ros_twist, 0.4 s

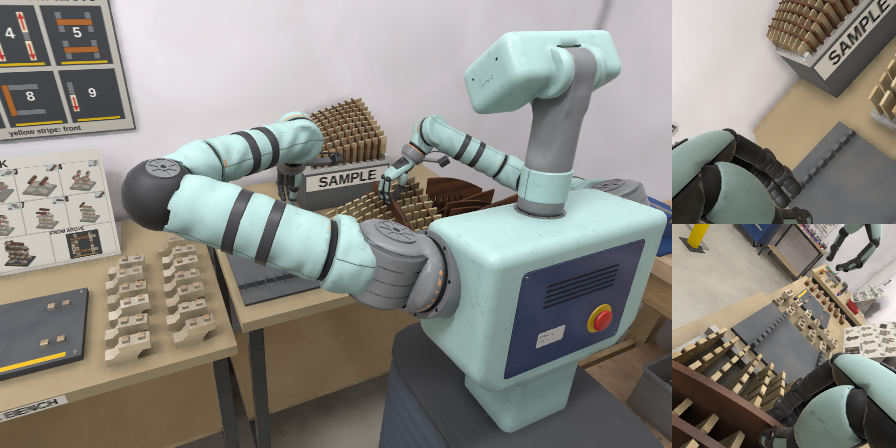R 525 -61 134, -2 4 -100, 1 100 4, 2, tips 12 32 105, 17 46 105, 4 46 106. L 461 242 221, 1 0 -100, -100 0 -1, 12, tips 13 -27 105, 18 -51 105, 3 -52 105. Base. Camera -317 493 658, 77 -36 -52, -40 -91 4

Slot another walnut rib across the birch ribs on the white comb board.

right_twist: {linear: {x: 0.000, y: -0.002, z: -0.021}, angular: {x: 0.00, y: 0.00, z: 0.00}}
right_gripper: {position: 0.000}
right_thumb: {thumb_x: 0.003, thumb_y: 0.000, thumb_z: 0.000}
right_index: {index_x: 0.000, index_y: 0.000, index_z: 0.000}
right_middle: {middle_x: 0.000, middle_y: 0.000, middle_z: 0.000}
left_twist: {linear: {x: 0.000, y: 0.000, z: 0.000}, angular: {x: 0.00, y: 0.00, z: 0.00}}
left_gripper: {position: 0.012}
left_thumb: {thumb_x: 0.000, thumb_y: 0.000, thumb_z: 0.000}
left_index: {index_x: 0.000, index_y: 0.000, index_z: 0.000}
left_middle: {middle_x: 0.000, middle_y: 0.000, middle_z: 0.000}
cmd_vel: {linear: {x: 0.000, y: 0.000}, angular: {z: 0.000}}
